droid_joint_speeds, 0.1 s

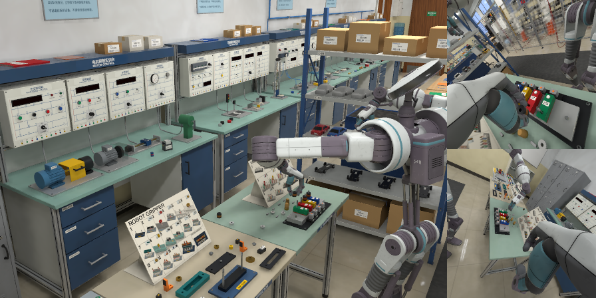R joints 108 74 -97 97 125 -72 -62, 597 -401 383, 0 0 -100, 17 99 0, 22, tips 24 29 133, 25 88 135, 9 54 92. L joints 97 59 -114 108 119 -47 -72, 526 206 141, 1 1 -100, 19 98 1, 17, tips 22 -39 153, 34 -76 154, 9 -75 154. Torso joints 559. Base. Camera -1104 1653 1169, 81 -49 -34, -52 -86 0

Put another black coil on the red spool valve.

[0.01, 0.01, 0.01, 0.01, 0.00, 0.00, 0.01, 0.82, 0.000, 0.000, 0.000, 0.000, 0.000, 0.000, 0.000, 0.000, 0.000, 0.00, -0.20, 0.00, 0.02, 0.02, -0.12, -0.16, 0.98, 0.000, 0.000, 0.000, 0.000, 0.000, 0.000, 0.000, 0.000, 0.000, -0.003, 0.000, 0.000, 0.00]
